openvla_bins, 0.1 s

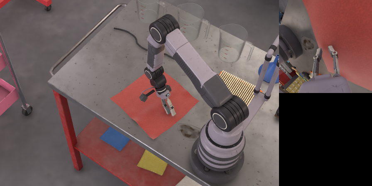R 127 75 1928, 35 82 46, -60 -19 78, 23. Camera 1656, -1 -57 -82

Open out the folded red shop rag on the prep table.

132 133 126 147 115 137 123
